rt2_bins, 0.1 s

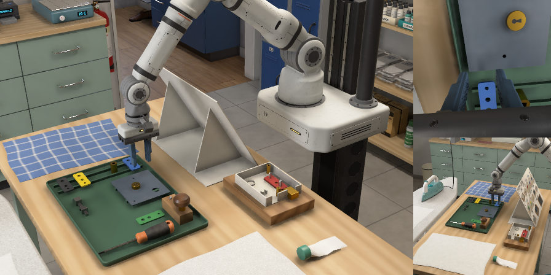R 622 -56 63, 1 1 -100, 100 -2 1, 35. Base. Camera 1240 1314 933, -46 -75 -47, -84 54 -2

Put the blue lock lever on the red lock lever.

0 129 116 127 128 128 128 173 128 128 128
